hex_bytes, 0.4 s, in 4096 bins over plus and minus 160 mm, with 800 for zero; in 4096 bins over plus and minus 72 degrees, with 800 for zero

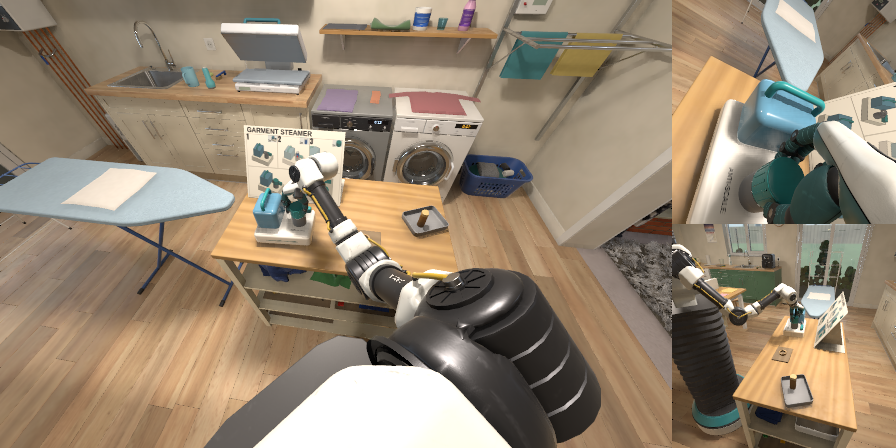R -139 565 558, 0 100 -1, -90 0 44, 43, tips 14 18 124, 25 75 125, 5 76 125, -10 41 59, -21 40 53. Base. Head -38 49. Camera 696, 0 76 65, 100 0 0

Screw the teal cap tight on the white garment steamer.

7FC8148027FE7FBC75B5B80D7FE7F58008008008008008008018027EE7FC80B7F4800800800800800
